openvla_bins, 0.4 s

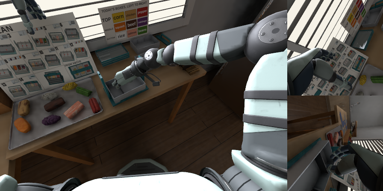R -101 -53 550, -35 16 92, -84 39 -38, 18, tips 12 24 104, 20 54 105, 5 55 105, -8 33 55. L -330 -226 370, 0 57 82, 16 81 -56, 81, tips 13 10 103, 18 -89 104, 3 -89 105, -11 -90 102. Base. Head -4 55. Camera 501, 0 -57 -82

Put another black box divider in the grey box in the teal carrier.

182 119 131 127 159 173 62 128 128 128 128 128 128 128 128 128 128 128 128 128 128 128 128 128 128 255 128 128 128 128 128 128 128 128 128 128 128 128 128 128 128 128 128
